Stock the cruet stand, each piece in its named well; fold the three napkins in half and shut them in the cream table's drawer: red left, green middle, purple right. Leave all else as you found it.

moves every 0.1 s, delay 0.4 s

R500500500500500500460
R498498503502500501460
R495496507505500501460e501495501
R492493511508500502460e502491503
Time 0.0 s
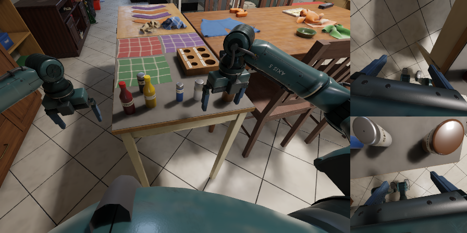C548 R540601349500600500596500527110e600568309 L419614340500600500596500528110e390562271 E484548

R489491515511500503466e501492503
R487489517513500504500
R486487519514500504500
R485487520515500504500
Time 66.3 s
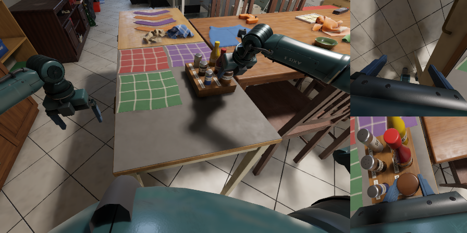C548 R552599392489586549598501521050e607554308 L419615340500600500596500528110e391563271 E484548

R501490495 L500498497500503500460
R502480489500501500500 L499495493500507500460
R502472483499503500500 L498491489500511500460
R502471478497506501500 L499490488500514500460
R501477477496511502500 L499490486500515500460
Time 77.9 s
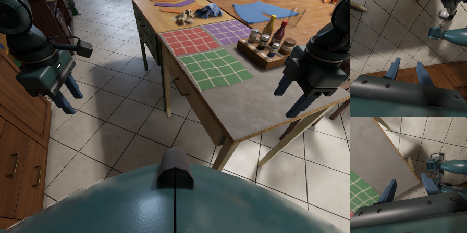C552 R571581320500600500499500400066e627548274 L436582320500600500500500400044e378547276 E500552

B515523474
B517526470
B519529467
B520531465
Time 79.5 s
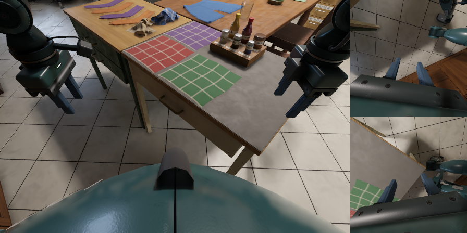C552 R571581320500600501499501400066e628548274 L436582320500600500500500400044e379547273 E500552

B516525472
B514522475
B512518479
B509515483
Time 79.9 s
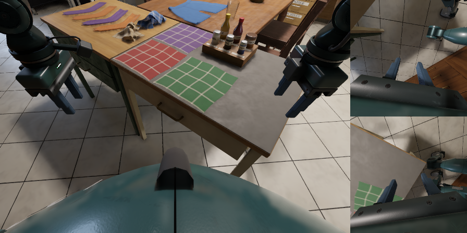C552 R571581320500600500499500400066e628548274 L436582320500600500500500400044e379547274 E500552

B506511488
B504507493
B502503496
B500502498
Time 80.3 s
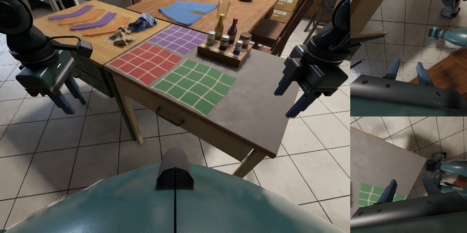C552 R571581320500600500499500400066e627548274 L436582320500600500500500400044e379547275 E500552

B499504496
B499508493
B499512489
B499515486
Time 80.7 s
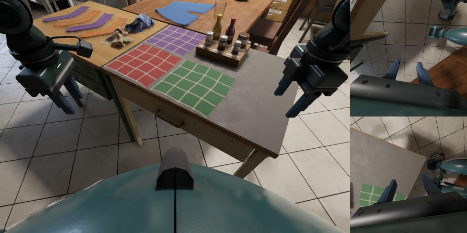C552 R571581320500600500499500400066e627548274 L436582320500600500500500400044e378547276 E500552

B499518483
B498521480
B498525477
B498527475
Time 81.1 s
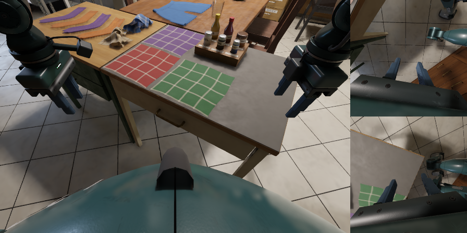C552 R571581320500600500499500400066e627548274 L436582320500600500500500400044e379547276 E500552

B497529473
B497531471
B497534469
B497535468
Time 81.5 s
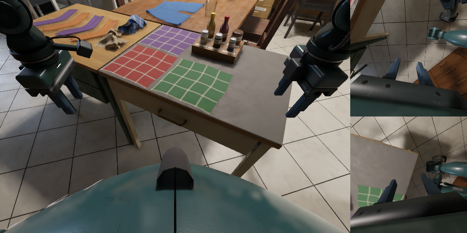C552 R571581320500600500499500400066e628548275 L436582320500600500500500400044e379547275 E500552

B497537466
B497538465
B497538464
B497538464
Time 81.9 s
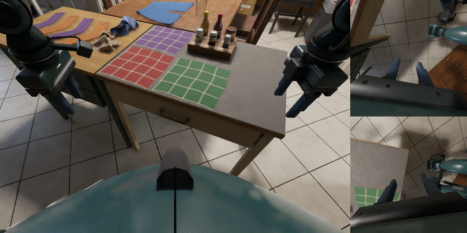C552 R571581320500600500499500400066e628548275 L436582320500600500500500400044e380547275 E500552

B497539464
B497538465
B497538465
B497537466
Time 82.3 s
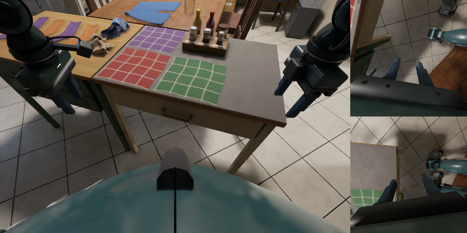C552 R571581320500600500499500400066e628548276 L436582320500600500500500400044e380547275 E500552

B497536466
B497534468
B498532470
B498530472
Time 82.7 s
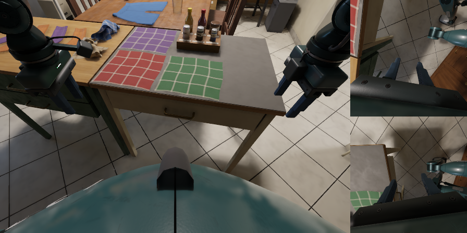C552 R571581320500600500499500400066e628548275 L436582320500600500500500400044e379547275 E500552

B497529474
B497526476
B498523478
B499520481
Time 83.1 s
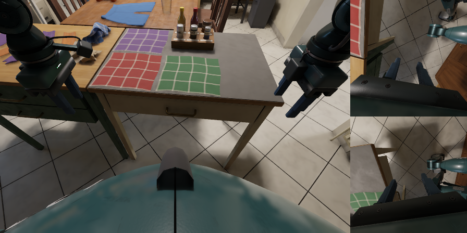C552 R571581320500600500499500400066e628548275 L436582320500600500500500400044e379547275 E500552

B499516485
B498513488
B498510491
B499507494
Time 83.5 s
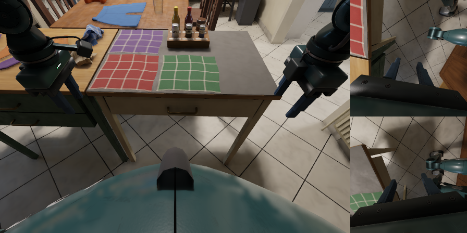C552 R571581320500600500499500400066e627548274 L436582320500600500500500400044e379547275 E500552

B500504496
hold
hold
hold
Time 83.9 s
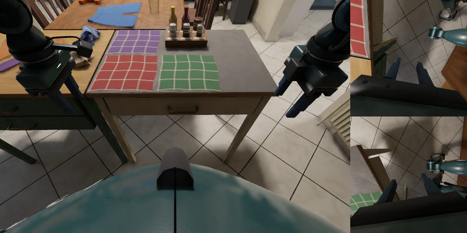C552 R571581320500600500499500400066e627548274 L436582320500600500500500400044e379547276 E500552

R491505503502500500494
R482511507505500500500
R473516510507500500494
R466518513509500500494
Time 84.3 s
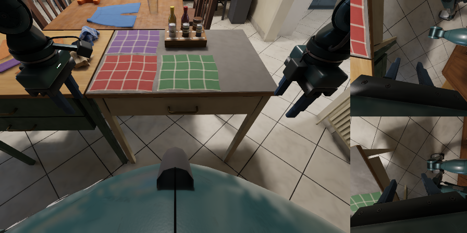C552 R571581320500600500499500400066e627548274 L436582320500600500500500400044e378547276 E500552

R462521515510499500494
R461522515510499500494
R459523515511500500494
R459523516511500500494
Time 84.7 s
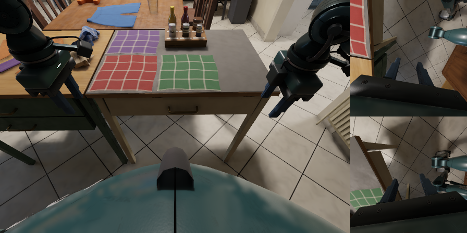C552 R562586323500600508499508400054e624550278 L436582320500600500500500400044e378547276 E500552

R460522516511500501494
R459523516511499501494
R459523516511499500494
R460524517511500500494
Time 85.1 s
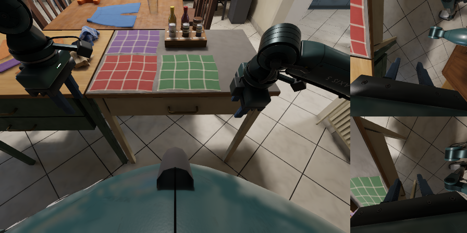C552 R545596330501597524500524403042e614557288 L436582320500600500500500400044e378547276 E500552

R462525519511500500494
R465527520511500500496
R473526520510500500500
R480525520509500500500
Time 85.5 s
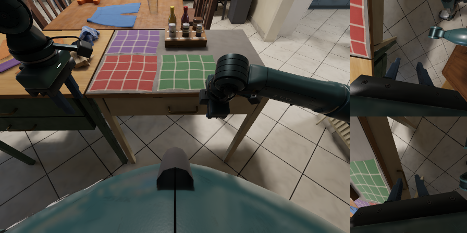C552 R527606337500592539501539408030e601564297 L436582320500600500500500400044e378547276 E500552

R487521517507500500500
R491516512505500501500
R496509507
R500502503501500500500
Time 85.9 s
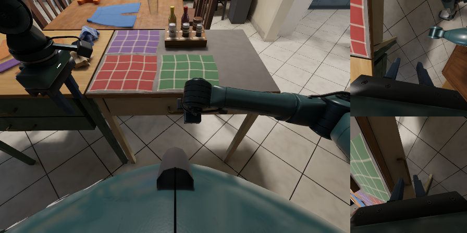C552 R513618345500585552501552415026e588572302 L436582320500600500500500400044e378547276 E500552

hold
hold
R500505503
R500510506
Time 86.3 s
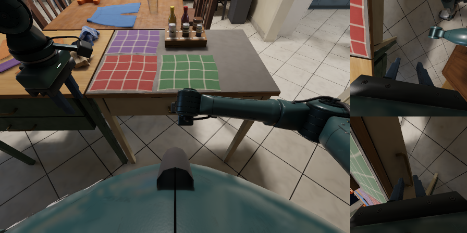C552 R509624350500582557500557418026e583575302 L436582320500600500500500400044e378547276 E500552

R500514509500499500500
R500517512
R500520513
R500519512
R501514510
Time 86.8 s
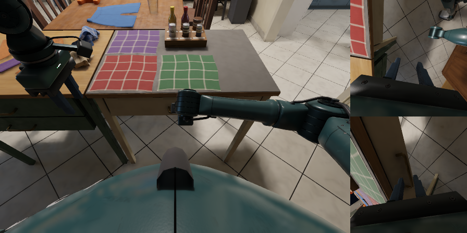C552 R509625351500582558500558418026e582576302 L436582320500600500500500400044e378547276 E500552

R500508506
R500504503
hold
hold
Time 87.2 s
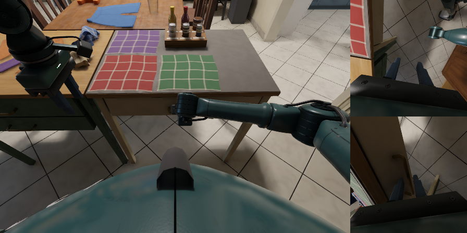C552 R509634356499582558501558418026e580578301 L436582320500600500500500400044e378547276 E500552

hold
R500500500500500500492
hold
hold
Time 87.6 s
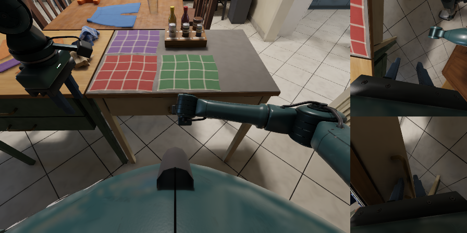C552 R509636358499582558501558418026e579579301 L436582320500600500500500400044e378547276 E500552

R500500500500500500493
hold
R500499500501500500496
hold
R500499501500500500496
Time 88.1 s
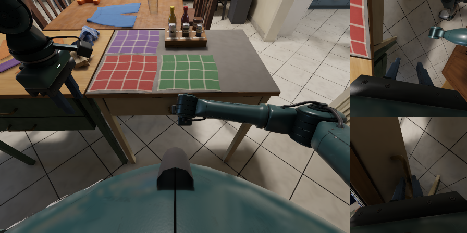C552 R509636358499582558501558418013e579579301 L436582320500600500500500400044e378547276 E500552

hold
hold
R500499500
R500499495
R500499490499501501500
